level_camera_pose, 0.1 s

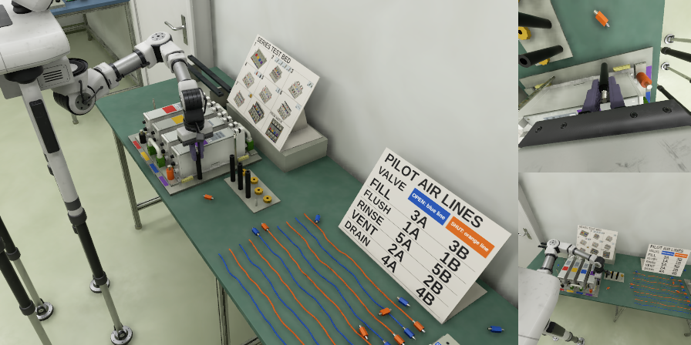R -209 965 1258, 0 100 0, -84 0 -54, 16. Base. Camera 1082, 0 64 77, 100 -1 0
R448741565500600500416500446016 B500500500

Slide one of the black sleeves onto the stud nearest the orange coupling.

R448742565500600500416500446000
